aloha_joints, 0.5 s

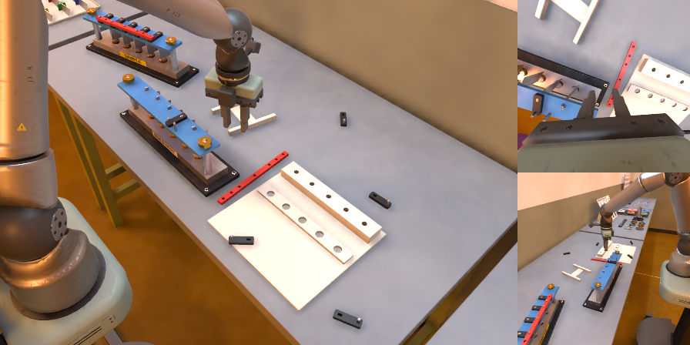R joints -45 26 -48 111 24 54 -43, 495 45 139, -1 0 -100, 45 -89 0, 31. Torso joints 530. Camera 24 -570 782, 46 52 -72, 75 -66 -1
[-0.780, 0.457, -0.846, 1.942, 0.426, 0.935, -0.742, 0.28, 0.530]

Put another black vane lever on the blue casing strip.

[-0.385, 0.599, -0.688, 1.739, 0.453, 0.964, -1.385, 0.28, 0.531]
